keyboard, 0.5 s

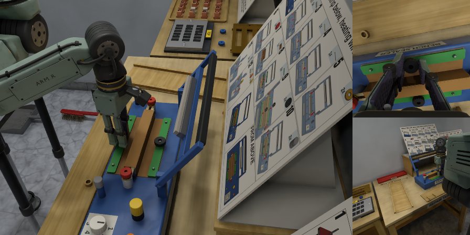R -153 573 625, 0 100 0, 34 0 94, 25. Base. Camera 660, -2 64 77, 100 4 0

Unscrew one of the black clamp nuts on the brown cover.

> z14
